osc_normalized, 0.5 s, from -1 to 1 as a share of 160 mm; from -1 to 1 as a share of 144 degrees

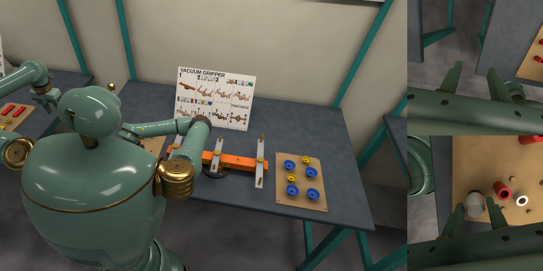R 316 23 53, 0 0 -100, 94 33 0, 39. L 391 402 242, 0 0 -100, -1 -100 0, 45. Base. Camera -360 -377 1019, 69 10 -72, 17 -99 3

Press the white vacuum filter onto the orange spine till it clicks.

[0.009, -0.020, 0.150, 0.000, 0.000, 0.000, 0.63, 0.000, 0.000, 0.000, 0.000, 0.000, 0.000, 0.19, 0.000, 0.000, 0.000]
